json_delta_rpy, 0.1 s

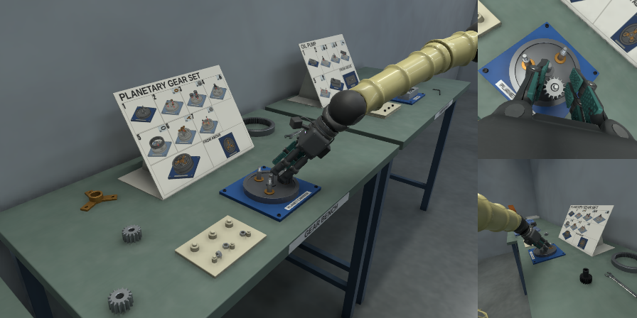R 719 -147 67, 57 28 -77, 44 -90 0, 41. Base. Camera 292 634 530, 53 -72 -44, -81 -59 0

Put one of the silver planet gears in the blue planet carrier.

{"arm": {"grip": 0.50}}
